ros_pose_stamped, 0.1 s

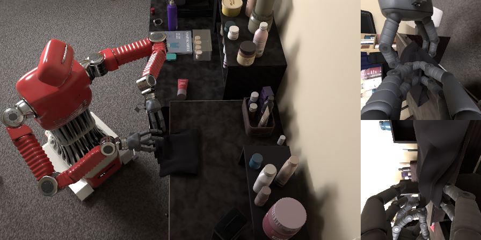R 658 174 36, 57 82 -12, -7 -10 -99, 59, tips 18 -37 147, 18 38 147, -18 37 146, -18 -37 147. L 620 214 40, 77 -40 -49, -44 23 -87, 0, tips 19 3 147, 18 -6 148, -18 -9 148, -18 6 148. Camera 1248 -284 1300, -39 40 -83, 72 70 0
right_pose: {position: {x: 0.6577, y: 0.1740, z: 0.0363}, orientation: {x: -0.714, y: 0.222, z: -0.199, w: 0.634}}
right_gripper: {position: 0.0590}
right_thumb: {thumb_x: 0.0185, thumb_y: -0.0374, thumb_z: 0.1469}
right_index: {index_x: 0.0184, index_y: 0.0376, index_z: 0.1465}
right_middle: {middle_x: -0.0184, middle_y: 0.0374, middle_z: 0.1465}
right_ring: {ring_x: -0.0184, ring_y: -0.0373, ring_z: 0.1465}
left_pose: {position: {x: 0.6198, y: 0.2141, z: 0.0398}, orientation: {x: -0.449, y: 0.738, z: -0.429, w: 0.264}}
left_gripper: {position: 0.0000}
left_thumb: {thumb_x: 0.0187, thumb_y: 0.0027, thumb_z: 0.1467}
left_index: {index_x: 0.0184, index_y: -0.0063, index_z: 0.1478}
left_middle: {middle_x: -0.0184, middle_y: -0.0091, middle_z: 0.1484}
left_ring: {ring_x: -0.0184, ring_y: 0.0059, ring_z: 0.1480}

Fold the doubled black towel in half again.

right_pose: {position: {x: 0.6577, y: 0.1739, z: 0.0363}, orientation: {x: -0.714, y: 0.222, z: -0.199, w: 0.634}}
right_gripper: {position: 0.0586}
right_index: {index_x: 0.0184, index_y: 0.0373, index_z: 0.1470}
right_middle: {middle_x: -0.0184, middle_y: 0.0372, middle_z: 0.1470}
right_ring: {ring_x: -0.0184, ring_y: -0.0381, ring_z: 0.1471}
left_pose: {position: {x: 0.6173, y: 0.2086, z: 0.0354}, orientation: {x: -0.449, y: 0.731, z: -0.437, w: 0.272}}
left_thumb: {thumb_x: 0.0187, thumb_y: -0.0225, thumb_z: 0.1304}
left_index: {index_x: 0.0184, index_y: 0.0313, index_z: 0.1212}
left_middle: {middle_x: -0.0184, middle_y: 0.0305, middle_z: 0.1220}
left_ring: {ring_x: -0.0184, ring_y: -0.0322, ring_z: 0.1206}
